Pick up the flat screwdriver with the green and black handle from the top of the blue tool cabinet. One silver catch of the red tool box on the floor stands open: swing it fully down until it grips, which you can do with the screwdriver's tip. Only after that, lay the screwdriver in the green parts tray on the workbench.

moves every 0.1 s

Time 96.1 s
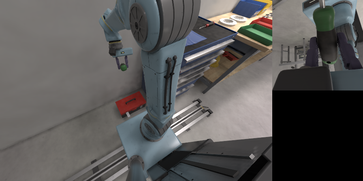C557 R477590343512588453597500526032e510517300

R500520500e500521500
R500520500e500521500
R500520500e500521500
R500517500e501520499
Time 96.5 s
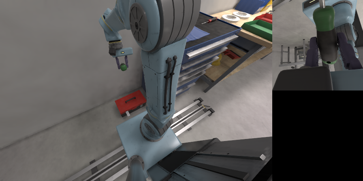C557 R477590343512588453597500526032e510517300

R500512500e502518499
Re501509499
hold
hold
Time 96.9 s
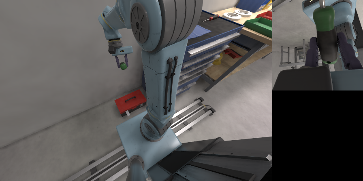C557 R477588343512588453597500526032e511518300

hold
hold
R501514500
R502529500
R503543501
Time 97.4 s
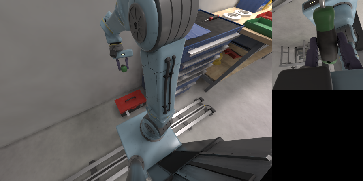C557 R478594343512587453597500526032e509518301

R503552501
R503558500
R504560498501499500500
R505562498
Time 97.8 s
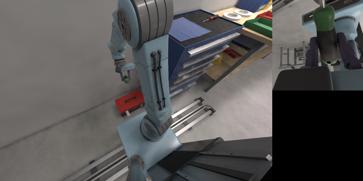C557 R479619343513587453596500526032e502523311

R506561499
R505561499
R504560499
R504560498500499500500
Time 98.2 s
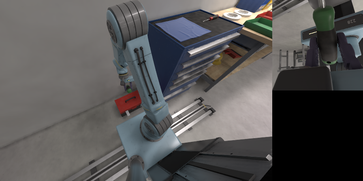C557 R481646342513587453596500527032e491532325

R504558497
R505557495
R506558494
R506558493
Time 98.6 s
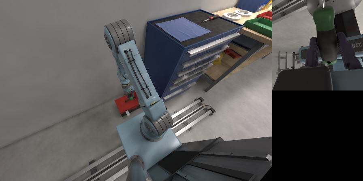C557 R483672340513587453596500528032e482549342

R506559493
R508559492501499500500
R510560490
R511559487
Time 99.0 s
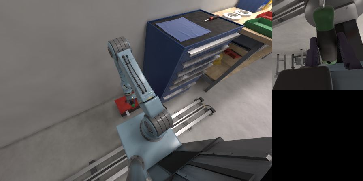C557 R487698336514587453596500529032e477572358

R511556486
R511557488
R510559489500500500500
R508556489500499500500
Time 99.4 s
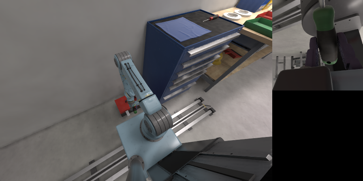C557 R492724331514587453596500529032e478599368

R507551489
R506539492
R504526495
R502513497
